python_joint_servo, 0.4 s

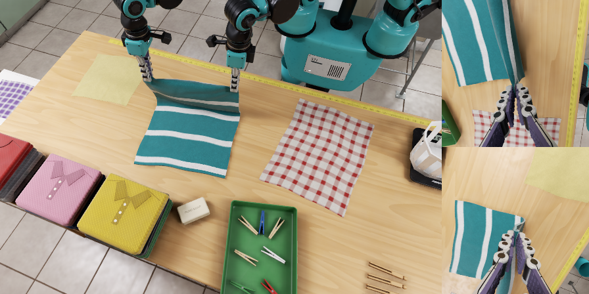R joints 35 39 104 0 86 44, 569 -557 191, 5 -4 -100, -98 -18 -4, 6. L joints -43 40 103 0 87 -37, 517 -275 190, 3 -4 -100, -98 -18 -2, 4. Torso joints 188. Camera 1113 -75 905, -45 -20 -87, -35 93 -3
right.servo_j([0.613, 0.673, 1.823, -0.004, 1.501, 0.775])
right.gripper.move(0.006)
left.servo_j([-0.749, 0.704, 1.805, 0.007, 1.514, -0.647])
left.gripper.move(0.004)
torso.move(0.188)

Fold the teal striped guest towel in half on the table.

right.servo_j([0.602, 0.684, 1.795, -0.001, 1.492, 0.787])
right.gripper.move(0.005)
left.servo_j([-0.739, 0.713, 1.776, -0.002, 1.506, -0.656])
left.gripper.move(0.000)
